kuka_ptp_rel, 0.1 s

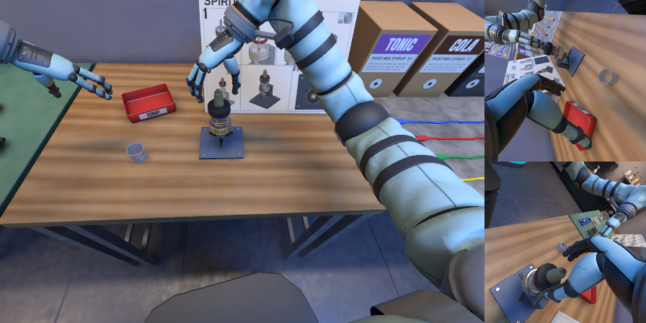R joints 73 31 -21 86 -138 128 99, 512 -68 180, 0 0 -100, -10 100 0, 64, tips 13 2 104, 18 78 106, 3 78 105. L joints 68 52 -24 81 -120 108 77, 584 209 164, 33 -2 -94, 16 99 4, 81, tips 13 10 103, 18 -89 104, 3 -90 105. Torso joints 222. Base. Camera 149 -19 454, 55 -17 -82, -24 -97 4

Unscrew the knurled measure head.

R: PTP_REL {A1 -1.21, A2 -0.15, A3 -0.19, A4 0.41, A5 -0.11, A6 -0.89, A7 -0.06}
R: GRIP(64.1)
